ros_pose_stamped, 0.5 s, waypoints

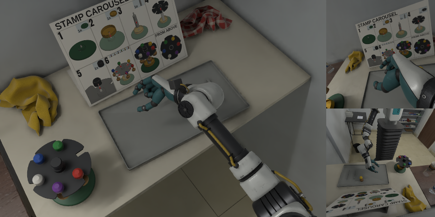R 576 -329 132, 35 71 -61, 90 -44 1, 29, tips 14 16 124, 15 77 125, 6 44 74, -10 41 66, -22 39 59. Base. Camera 166 -60 885, 39 -35 -85, -65 -76 2
pose: {position: {x: 0.5762, y: -0.3290, z: 0.1318}, orientation: {x: -0.759, y: -0.477, z: -0.377, w: 0.232}}
gripper: {position: 0.0293}
thumb: {thumb_x: 0.0144, thumb_y: 0.0163, thumb_z: 0.1239}
index: {index_x: 0.0148, index_y: 0.0773, index_z: 0.1252}
middle: {middle_x: 0.0058, middle_y: 0.0439, middle_z: 0.0741}
ring: {ring_x: -0.0095, ring_y: 0.0405, ring_z: 0.0659}
little: {little_x: -0.0216, little_y: 0.0389, little_z: 0.0593}
base: {forward: 0.0000, left: 0.0000, turn_left: 0.000}

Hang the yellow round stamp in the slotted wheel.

pose: {position: {x: 0.5624, y: -0.5142, z: 0.0869}, orientation: {x: -0.819, y: -0.351, z: -0.418, w: 0.178}}
gripper: {position: 0.0291}
thumb: {thumb_x: 0.0139, thumb_y: 0.0162, thumb_z: 0.1239}
index: {index_x: 0.0154, index_y: 0.0778, index_z: 0.1251}
middle: {middle_x: 0.0057, middle_y: 0.0441, middle_z: 0.0736}
ring: {ring_x: -0.0095, ring_y: 0.0398, ring_z: 0.0651}
little: {little_x: -0.0215, little_y: 0.0389, little_z: 0.0593}
